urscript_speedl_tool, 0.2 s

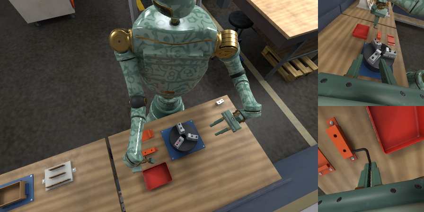R -127 967 117, 0 100 0, 18 0 -98, 5. L 293 833 274, -80 49 -33, -38 1 93, 42. Base. Camera 1029, -1 89 45, 100 1 0

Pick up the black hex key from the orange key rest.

speedl(in_tool([0.006, 0.003, -0.028, -0.12, -0.03, -0.57]), a=5) # right
rq_move(255) # right
speedl(in_tool([0.000, 0.000, 0.000, 0.00, 0.00, 0.00]), a=5) # left
rq_move(159) # left
set_base([0.000, 0.000, 0.00])
